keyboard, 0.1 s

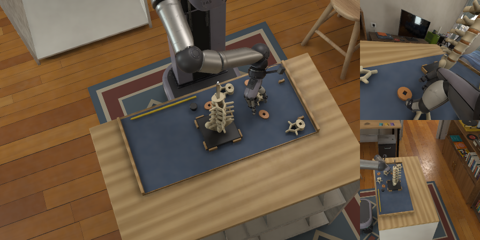R 177 1633 827, 34 89 -31, -68 0 -73, 32, tips 14 11 104, 12 76 107, 5 36 75, -8 34 56. Base. Camera 2475, -7 90 43, 100 7 0

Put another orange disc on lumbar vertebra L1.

> z28
